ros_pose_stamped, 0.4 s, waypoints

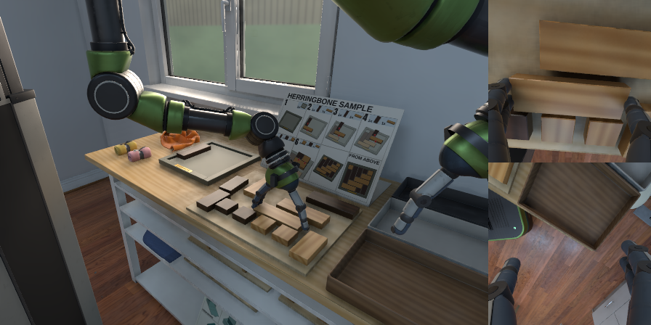R 659 -70 1008, 0 0 -100, 100 0 0, 126, tips 0 -75 146, 12 74 147, -12 74 147. L 435 241 809, -1 1 -100, 79 -61 -1, 126, tips 0 79 143, 12 -78 144, -12 -78 145. Base. Camera 384 -430 1269, -6 91 -42, 100 6 -1
right_pose: {position: {x: 0.6589, y: -0.0697, z: 1.0083}, orientation: {x: -0.707, y: -0.707, z: 0.002, w: 0.001}}
right_gripper: {position: 0.1261}
right_thumb: {thumb_x: 0.0000, thumb_y: -0.0748, thumb_z: 0.1456}
right_index: {index_x: 0.0115, index_y: 0.0736, index_z: 0.1467}
right_middle: {middle_x: -0.0115, middle_y: 0.0736, middle_z: 0.1467}
left_pose: {position: {x: 0.4353, y: 0.2410, z: 0.8092}, orientation: {x: -0.897, y: -0.441, z: 0.003, w: 0.004}}
left_gripper: {position: 0.1261}
left_thumb: {thumb_x: 0.0000, thumb_y: 0.0788, thumb_z: 0.1431}
left_index: {index_x: 0.0115, index_y: -0.0783, index_z: 0.1444}
left_middle: {middle_x: -0.0115, middle_y: -0.0783, middle_z: 0.1446}
base: {forward: 0.0000, left: 0.0000, turn_left: 0.000}

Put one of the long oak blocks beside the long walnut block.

right_pose: {position: {x: 0.6589, y: -0.0696, z: 1.0083}, orientation: {x: -0.707, y: -0.707, z: 0.002, w: 0.001}}
left_pose: {position: {x: 0.4331, y: 0.2436, z: 0.8334}, orientation: {x: -0.897, y: -0.441, z: 0.003, w: 0.005}}
left_gripper: {position: 0.1251}
left_thumb: {thumb_x: 0.0000, thumb_y: 0.0618, thumb_z: 0.1492}
left_index: {index_x: 0.0115, index_y: -0.0660, index_z: 0.1492}
left_middle: {middle_x: -0.0115, middle_y: -0.0660, middle_z: 0.1493}
